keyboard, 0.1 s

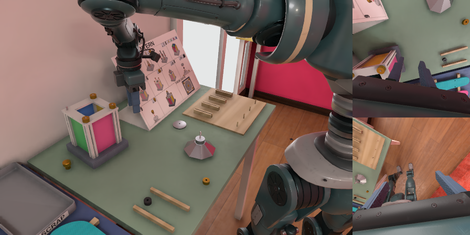R 580 186 910, 0 100 0, 99 0 15, 110. L -128 421 698, 0 100 0, 43 0 -90, 36. Base. Camera 614, 0 55 83, 100 0 0

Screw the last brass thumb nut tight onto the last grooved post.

L> d10 f9 s6 q1
